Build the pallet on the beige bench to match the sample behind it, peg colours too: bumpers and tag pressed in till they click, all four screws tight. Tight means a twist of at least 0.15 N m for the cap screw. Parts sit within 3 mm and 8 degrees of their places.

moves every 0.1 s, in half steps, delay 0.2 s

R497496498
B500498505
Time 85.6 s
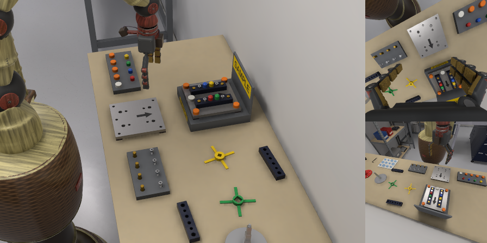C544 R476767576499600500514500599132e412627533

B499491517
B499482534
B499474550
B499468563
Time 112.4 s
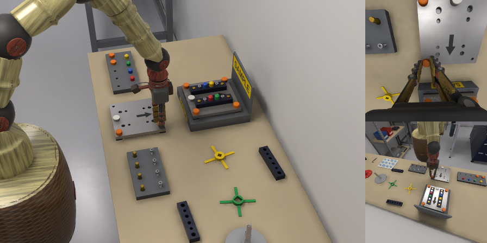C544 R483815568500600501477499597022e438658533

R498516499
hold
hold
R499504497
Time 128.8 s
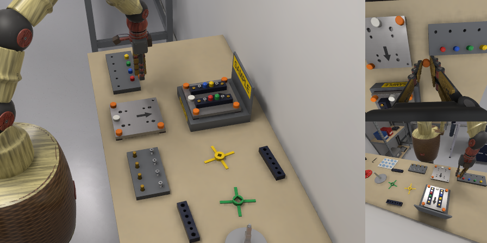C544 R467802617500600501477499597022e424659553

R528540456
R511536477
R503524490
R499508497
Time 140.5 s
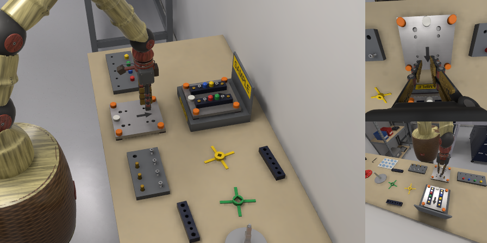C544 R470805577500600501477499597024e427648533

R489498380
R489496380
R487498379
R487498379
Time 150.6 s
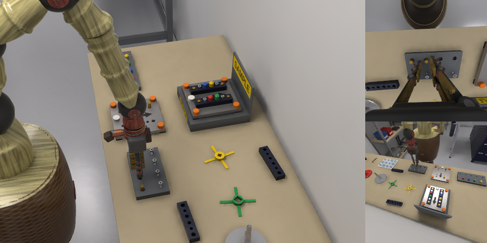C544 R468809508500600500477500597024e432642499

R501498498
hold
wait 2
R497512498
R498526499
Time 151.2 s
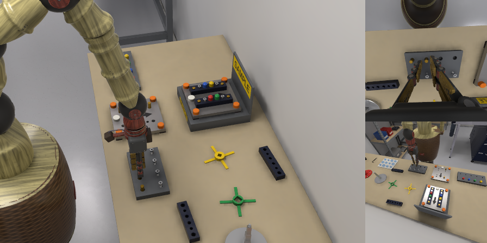C544 R468809508500600500477500597024e432642499

R498528499
R498516499
R497504498
hold
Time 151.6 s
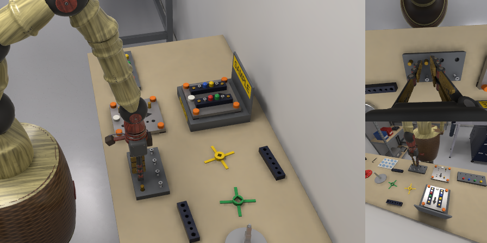C544 R468815508500600500477500597024e436646500

hold
R499498497500500500476
hold
hold
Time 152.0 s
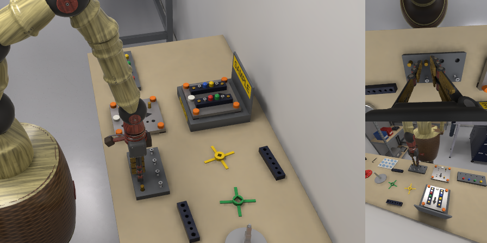C544 R468815508500600500477500597024e436646500

hold
hold
hold
hold
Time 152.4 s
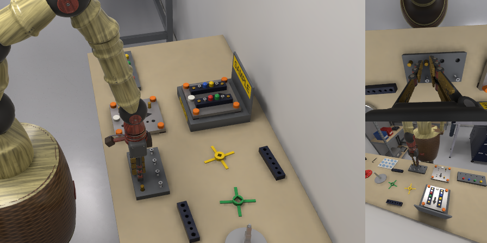C544 R468815508500600500477500597013e436646500

hold
hold
hold
R498494499
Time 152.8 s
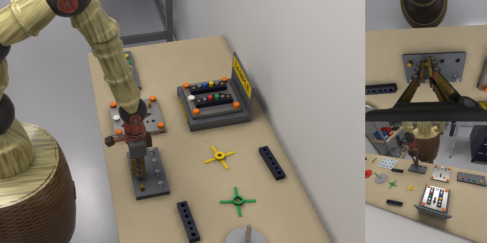C544 R468815508500600500477500597009e436646500

R498480499
R500462500
R500444507
R500438523
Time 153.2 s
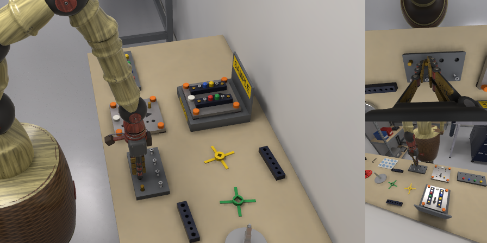C544 R468811509500600500477500597009e433643500

R505444559
R510456591
R514474612
R514488619
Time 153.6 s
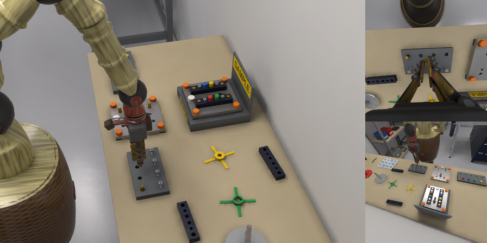C544 R469801519500600499477501597009e425638504

R513498621
R512498618
R511498617
R512498618
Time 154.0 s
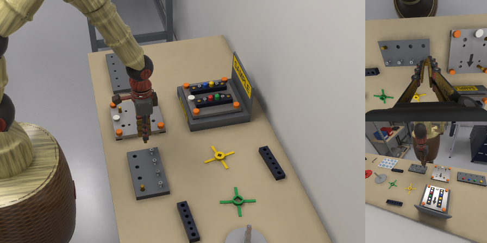C544 R472800544500600499477501597009e426640516

R514506619
R512516611
R510532587
R506542557
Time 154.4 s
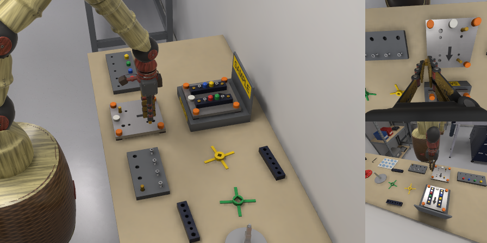C544 R475801567500600499477501597009e428646529

R501540526
R499526509
R499512502
hold
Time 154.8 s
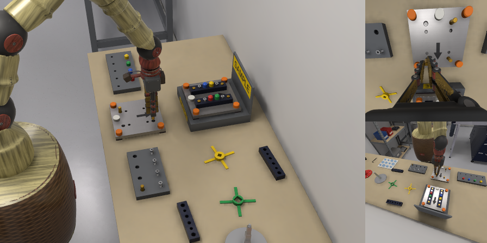C544 R476809576500600499477500597009e432653535

hold
hold
R498502499
R498504499
R498508499
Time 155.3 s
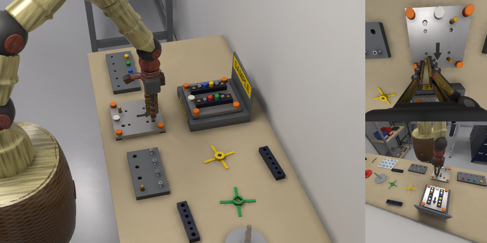C544 R476810576500600500477500597009e432654536

R499506497
R498508496
R498506499
R498508499
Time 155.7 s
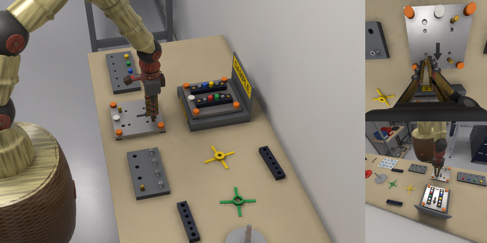C544 R476812576500600500477500597009e433655537

R498506499
hold
hold
R498500499503500499510
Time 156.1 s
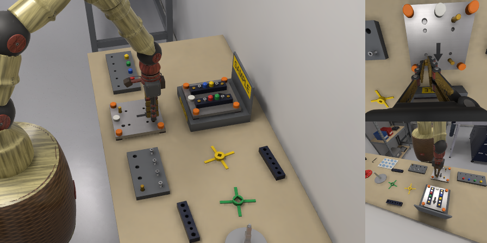C544 R476814576500600500477500597009e433656538

R498500499503500499509
hold
R498500499500500500500
hold
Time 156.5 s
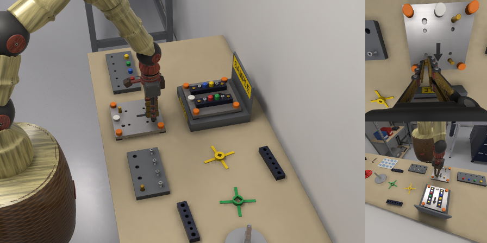C544 R476814576500600500477500597009e433656537

hold
hold
hold
R498488496
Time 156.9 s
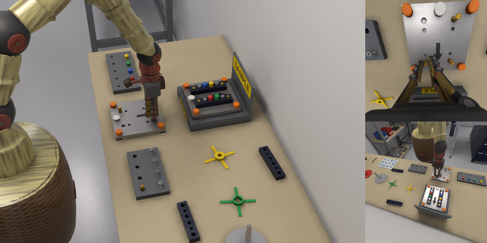C544 R476814576500600500477500597018e433656537

R499476497
R498464487500500500506
R496458470
R495462444
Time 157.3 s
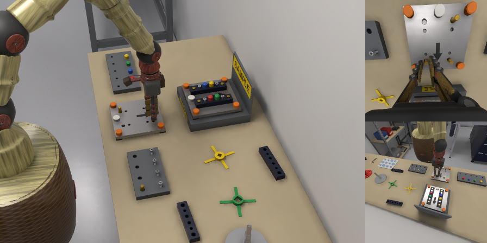C544 R476811576500600500477500597018e432654536

R495472414
R492484394
R492492387
R493496389
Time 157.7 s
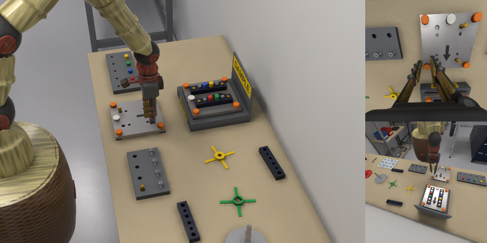C544 R475805560500600501477499597024e430647526

R491498388
R491498388
R492498387
R492498387
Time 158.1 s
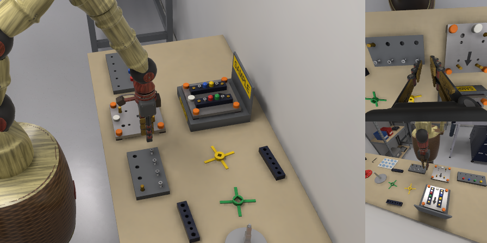C544 R474805538500600501477499597024e430643514

R492498387
R494498388
R491500388
R492504398
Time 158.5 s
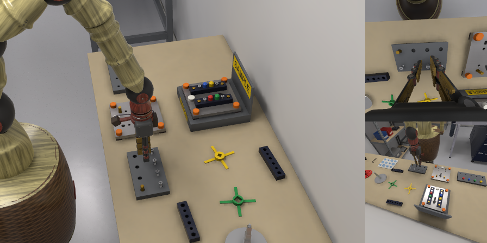C544 R472805515500600502477498597024e430641501

R494512415
R497516441
R498518467
R497512485
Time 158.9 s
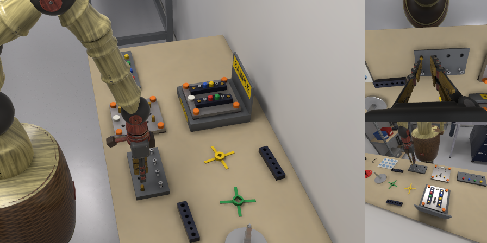C544 R471807498500600502477498597024e431641492

hold
R498498499
hold
hold
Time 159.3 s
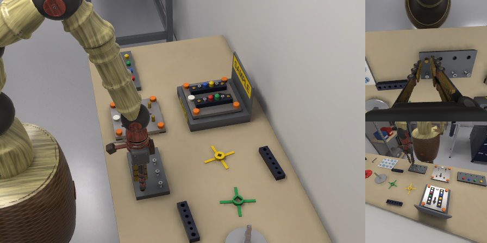C544 R471809496500600501477499597024e433642491

R500514500
R500526500
R498528499
R499516497
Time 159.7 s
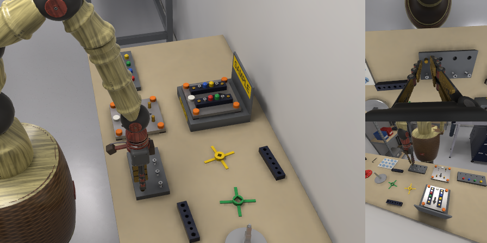C544 R471812496500600501477499597024e435645492

R497506498
hold
hold
R498498499500500500476
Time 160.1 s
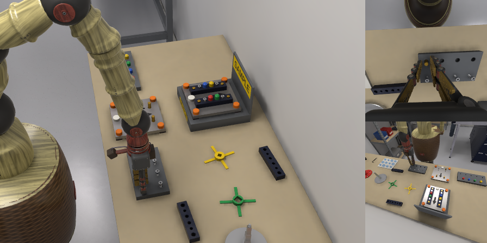C544 R471815496500600501477499597024e437646492

hold
hold
hold
hold
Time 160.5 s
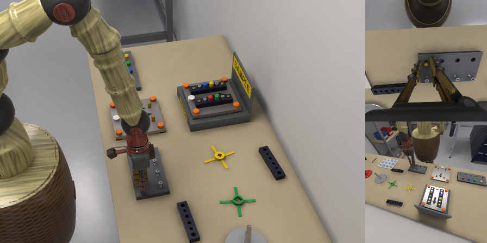C544 R471815496500600501477499597017e437646492

hold
hold
hold
R498494499
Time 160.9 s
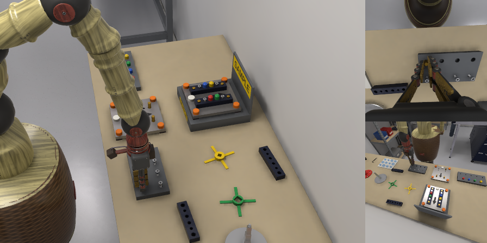C544 R471815496500600501477499597009e437646492

R498478499
R498462499
R496446507
R491440523
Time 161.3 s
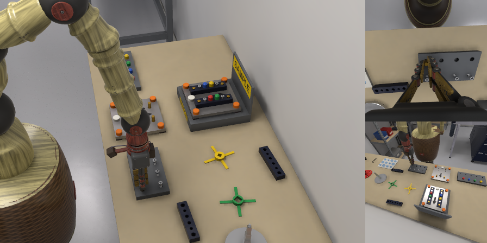C544 R471811496500600501477500597009e434644492

R485442554
R474456584
R468474604
R465488609
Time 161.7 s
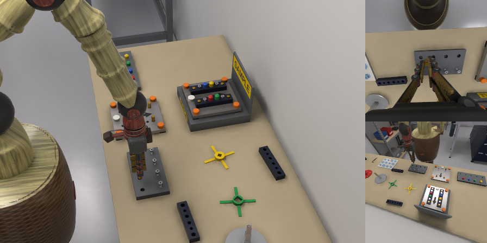C544 R468801506501600500477500597009e424637496

R466496610
R466498610
R465498609
R463498608
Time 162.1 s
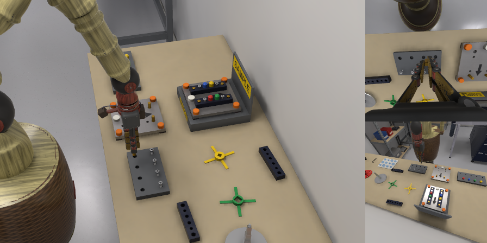C544 R461799529501600499477501597009e420636508

R465498609
R466500610
R466506610
R468516604
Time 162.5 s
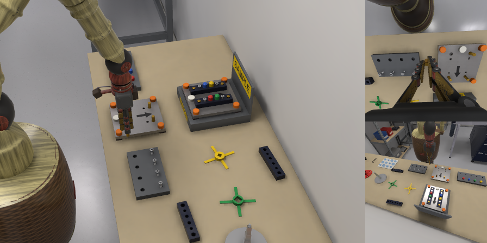C544 R455800551501600499477501597009e416638520

R474532580
R482542552
R490538524
R495526509
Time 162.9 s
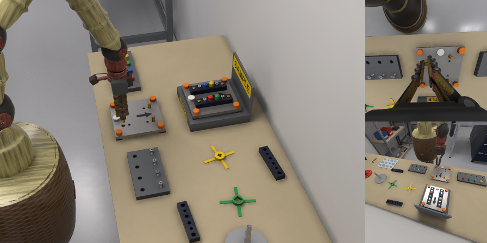C544 R449806568500600499477501597009e416644532

hold
R498502499
hold
hold
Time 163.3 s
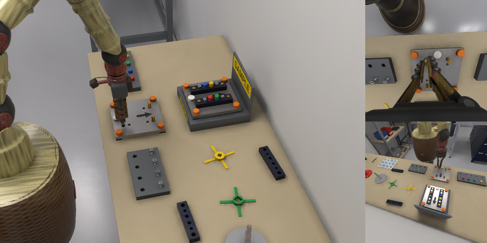C544 R449809570500600500477500597009e418646534

R499502497
R499506495
R499508495
R499508497
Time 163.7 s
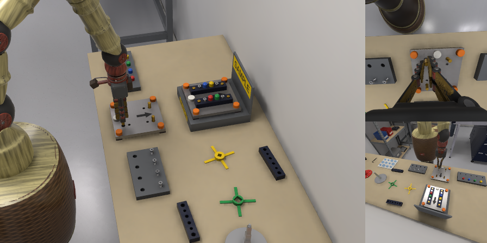C544 R449810570500600500477500597009e418647534

R499508497
R498508499
R498506499
R498504499
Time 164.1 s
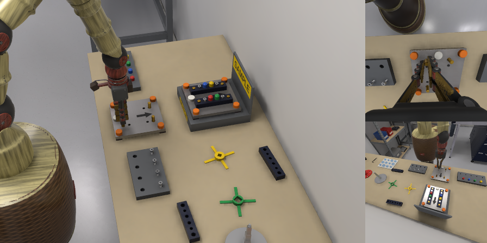C544 R449813569500600500477500597009e419649536

R498502499
hold
hold
R498500499500500500510
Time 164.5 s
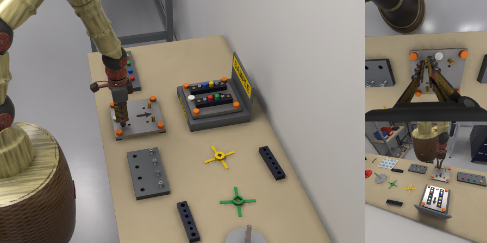C544 R449814569500600500477500597009e420649536

R498500499500500500509
hold
hold
hold
hold
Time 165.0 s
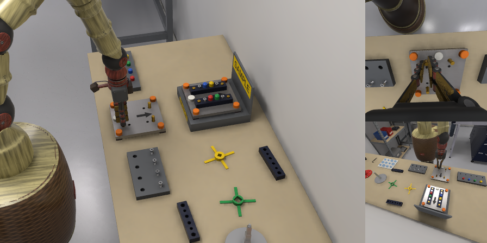C544 R449814570500600500477500597016e420649536

R499488497
R499476497
R499456497503502499534
R498440496500508500500
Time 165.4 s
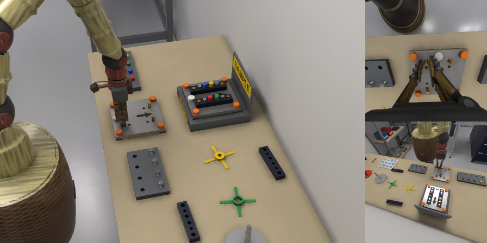C544 R449813570500600500477500597018e419648535

R503420495500516500500
R515402495500524500500
R538400487500528500500
R565416475499528502500
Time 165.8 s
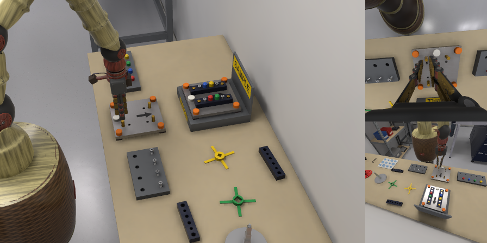C544 R450800569501600501484499599018e413639527

R591444467499530502500
R607472463499530502500
R613492461498530499500
R613498461498528499500
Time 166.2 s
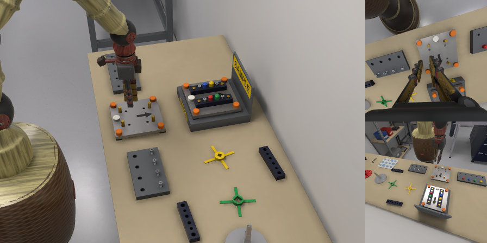C544 R464785565500600501505499600027e416635519

R611498460498528499500
R612496459499528497500
R612496459499530497500
R612498459499530497500
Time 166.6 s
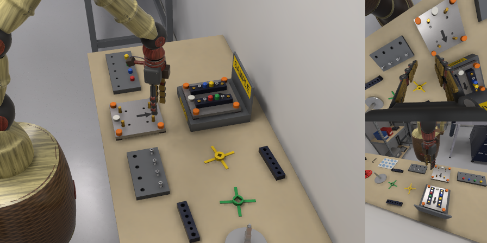C544 R487785557499600500525500597052e428640517

R614498460499530497500
R611500460499528497500
R611498460498528499500
R611498460499530497500
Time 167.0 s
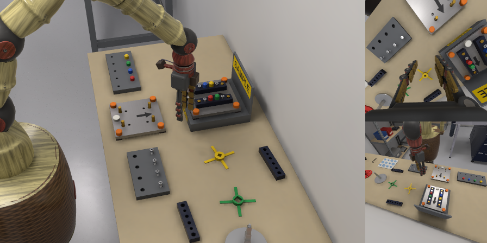C544 R510785550500600500545500590052e440646515

R611498460499530497500
R611498460501528498500
R611496460501528498500
R611498460499530497500
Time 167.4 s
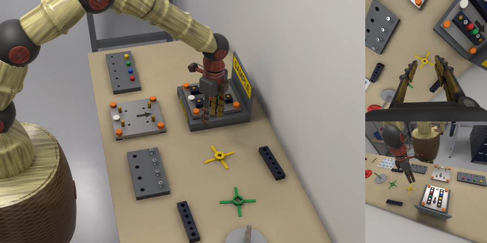C544 R533785542499600500562501578052e454656512

R608498461499530497500
R608498461499528497500
R607506463501528498500
R604522464501528498500
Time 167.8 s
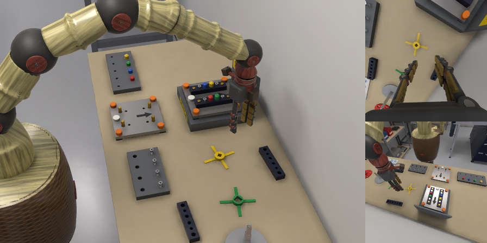C544 R556785534499600500577501564052e467670509

R586552467499530497500
R561580478499530497500
R533592487499526497500
R513584494500520496500
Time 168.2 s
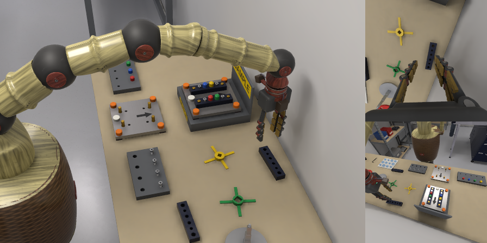C544 R576792528499600500588501547052e479693507

R499562497500516496500
R493540500502510497500
R496520500501506498500
hold
